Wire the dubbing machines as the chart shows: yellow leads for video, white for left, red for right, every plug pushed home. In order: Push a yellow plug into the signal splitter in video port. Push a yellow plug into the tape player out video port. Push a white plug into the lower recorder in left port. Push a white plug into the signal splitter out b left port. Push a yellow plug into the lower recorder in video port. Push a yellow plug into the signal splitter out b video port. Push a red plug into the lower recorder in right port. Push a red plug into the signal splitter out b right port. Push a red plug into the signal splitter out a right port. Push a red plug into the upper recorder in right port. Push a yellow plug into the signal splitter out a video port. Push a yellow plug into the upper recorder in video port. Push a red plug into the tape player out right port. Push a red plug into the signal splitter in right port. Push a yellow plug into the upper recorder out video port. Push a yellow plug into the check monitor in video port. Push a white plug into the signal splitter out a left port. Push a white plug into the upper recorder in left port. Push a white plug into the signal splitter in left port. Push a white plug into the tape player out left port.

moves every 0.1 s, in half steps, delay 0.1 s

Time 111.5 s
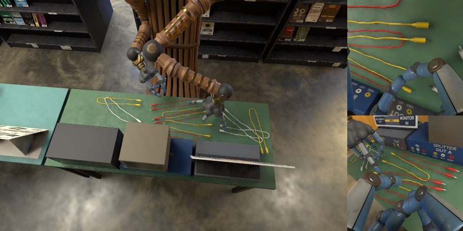C566 R476779412557545431438578500027t500478678i474500614m500525679r466500632e448771561 L545801382478597497558516580000t500507663i641500662m500488663r359500662e471709432

R533508496 L479492510496528513500m500502499
R533506496e495498497 L478494509496530513500t500497498i498500502m500504497r502500501
R533506496e482502496 L478494509497530514500t500495497i493500506m500506495r506500505
R530508495e472508493 L479494510497528514500r508500506e509486482
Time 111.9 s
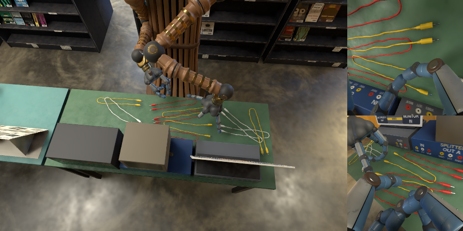C566 R484781411558545432438578499027t500478678i474500614m500525679r466500632e448771561 L539799384468595500572524565000t500507663i645500658m500490663r355500658e472710432

R530508493 L479496510496528513500i492500506r508500506e507466472
R532506494 L477494506496528513500i492500506r508500506e508460470
R533508496 L479494507496528513500i492500506r508500505e509464473
R532508498 L480492508496530513500i492500505r508500505
